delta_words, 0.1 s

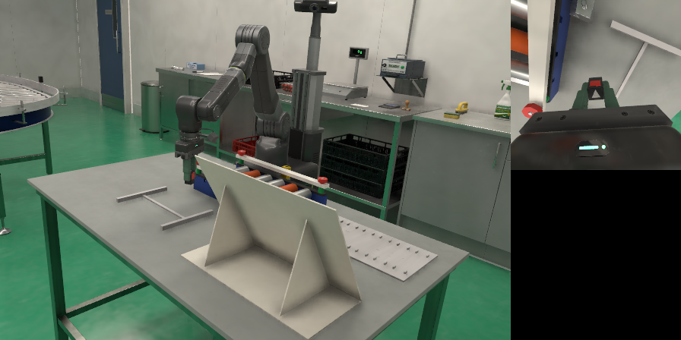R -189 471 1343, 0 100 0, -36 0 -93, 25. Base. Camera 569, 2 31 95, 100 -6 0

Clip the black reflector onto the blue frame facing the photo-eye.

R right 18 up 6 near 6 ccw 10 close 15
